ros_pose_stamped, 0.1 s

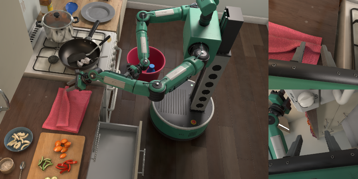R 542 355 871, 61 78 -11, -16 -1 -99, 57. L 864 495 928, 80 11 -59, 14 -99 0, 40. Camera 464 1540 2291, 0 -62 -78, -99 -9 8
right_pose: {position: {x: 0.5424, y: 0.3554, z: 0.8710}, orientation: {x: -0.687, y: 0.286, z: -0.180, w: 0.644}}
right_gripper: {position: 0.0575}
left_pose: {position: {x: 0.8645, y: 0.4951, z: 0.9281}, orientation: {x: -0.889, y: -0.062, z: -0.453, w: 0.033}}
left_gripper: {position: 0.0404}

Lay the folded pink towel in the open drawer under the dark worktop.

right_pose: {position: {x: 0.5426, y: 0.3553, z: 0.8709}, orientation: {x: -0.687, y: 0.286, z: -0.180, w: 0.644}}
left_pose: {position: {x: 0.8661, y: 0.4948, z: 0.9284}, orientation: {x: -0.889, y: -0.062, z: -0.453, w: 0.032}}
